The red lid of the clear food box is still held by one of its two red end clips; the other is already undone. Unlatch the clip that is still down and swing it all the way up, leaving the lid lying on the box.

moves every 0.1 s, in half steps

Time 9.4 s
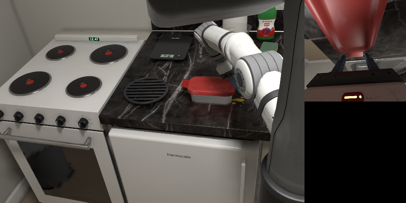C537 R560668482549586486528500596061e550603400

R503460499501498506540
R506440499505500518540
R507430497507500529500
R509432497510500536500
R508446496511500537500
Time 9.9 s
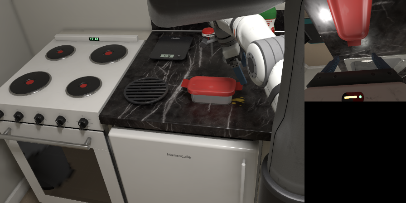C537 R561654481533594491527500596106e556590395

R507462497509500533500
R506472499506500526500
R503484499504500515500
R500494500
hold
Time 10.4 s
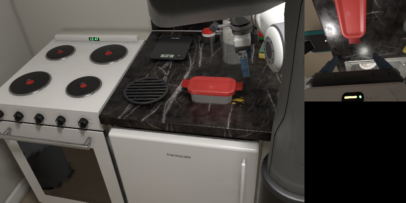C537 R562648481515599496527500596110e562581391

hold
hold
hold
hold
hold
